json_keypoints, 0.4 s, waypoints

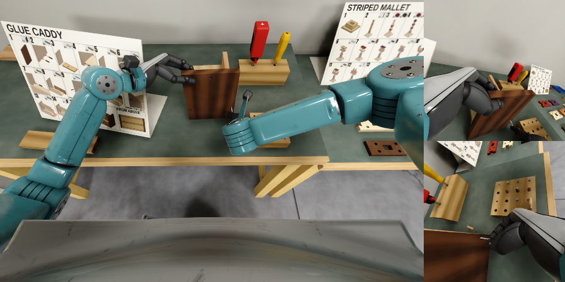R 493 -70 859, 79 41 -46, 2 -76 -65, 0, tips 15 38 123, 16 58 125, 6 44 67. L 527 56 992, -2 -90 -44, -100 0 4, 11, tips 16 -33 124, 21 -59 125, 5 -60 124. Base. Head 0 62. Camera 125 0 1363, 47 0 -88, 0 -100 0
{"right": {"points": [399.0, -119.7, 914.1, 493.2, -62.5, 865.7, 493.7, -77.7, 852.7], "thumb": [15.1, 37.6, 123.4], "index": [15.9, 57.6, 124.8], "middle": [6.5, 44.1, 67.5]}, "left": {"points": [529.6, 163.8, 1045.7, 511.1, 56.4, 993.0, 542.4, 56.3, 991.6], "thumb": [15.6, -33.0, 123.8], "index": [20.6, -59.0, 125.0], "middle": [4.6, -59.7, 124.5]}, "base": [0.0, 0.0, 0.000], "head": [-0.001, 1.081]}

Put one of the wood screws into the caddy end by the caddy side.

{"right": {"points": [404.3, -119.5, 914.5, 498.6, -62.3, 866.1, 499.0, -77.5, 853.1], "thumb": [15.3, 39.1, 123.5], "index": [16.2, 55.1, 124.0], "middle": [6.4, 44.1, 67.6]}, "left": {"points": [530.9, 163.8, 1043.8, 518.0, 56.5, 990.6, 538.0, 56.4, 989.7], "thumb": [21.9, -77.9, 96.8], "index": [19.6, -30.8, 111.0], "middle": [4.8, -45.2, 117.0]}, "base": [0.0, 0.1, 0.000]}
